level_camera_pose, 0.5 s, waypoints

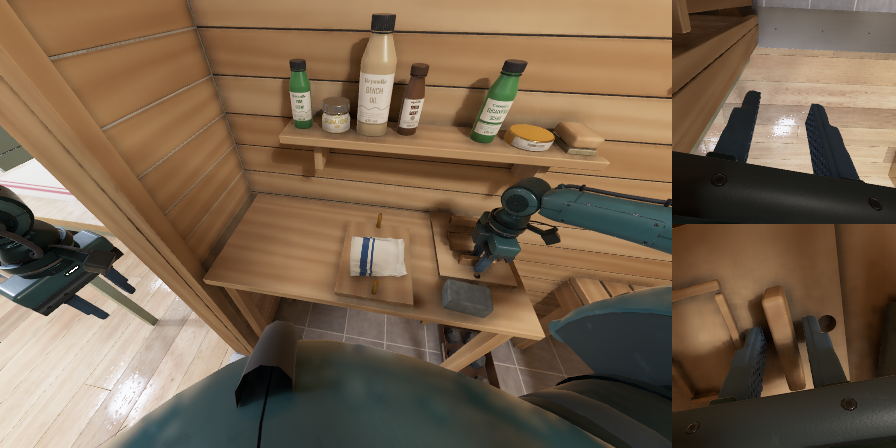R 359 487 341, 1 100 0, -19 0 -98, 31. L -391 385 188, 0 100 0, -36 0 -93, 39. Base. Head -12 46. Camera 515, 0 72 70, 100 0 0
R590622335501600500481500402031 L402596297500600500464500407039 B500500500 E500500

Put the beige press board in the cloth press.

R590622335500600500481500402000
